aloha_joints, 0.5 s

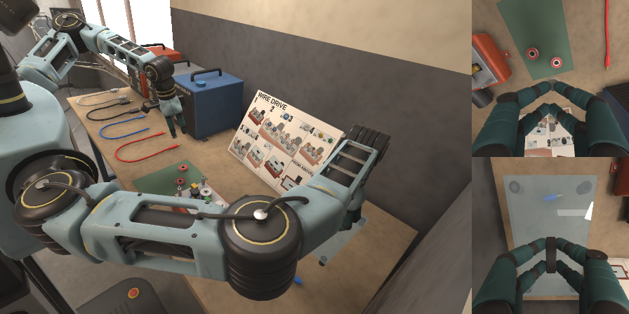R joints 101 60 -99 70 -85 92 100, 537 -438 997, 0 0 -100, 1 100 0, 7, tips 19 -11 130, 19 13 131, -19 12 131, -19 -11 130. L joints 126 41 -118 117 -75 69 140, 443 122 1015, 17 -5 -98, 32 95 0, 3, tips 18 12 129, 19 -7 129, -19 -7 131, -19 4 130. Torso joints 688. Base. Camera 87 -562 1456, 56 59 -58, 75 -65 6
[2.198, 0.709, -2.067, 2.034, -1.315, 1.212, 2.446, 0.03, 0.018, 0.012, 0.129, 0.019, -0.007, 0.129, -0.019, -0.007, 0.131, -0.019, 0.004, 0.130, 1.770, 1.046, -1.733, 1.215, -1.481, 1.609, 1.746, 0.06, 0.019, -0.011, 0.130, 0.019, 0.013, 0.131, -0.019, 0.012, 0.131, -0.019, -0.011, 0.130, 0.688, 0.000, 0.000, 0.000]

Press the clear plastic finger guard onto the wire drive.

[2.123, 0.461, -1.988, 1.903, -1.244, 1.208, 2.542, 0.00, 0.018, 0.007, 0.127, 0.019, 0.002, 0.125, -0.019, 0.006, 0.125, -0.019, -0.009, 0.123, 1.771, 1.047, -1.733, 1.216, -1.481, 1.610, 1.746, 0.00, 0.019, 0.015, 0.115, 0.019, -0.026, 0.102, -0.019, -0.024, 0.105, -0.019, 0.023, 0.107, 0.688, 0.000, 0.000, 0.000]
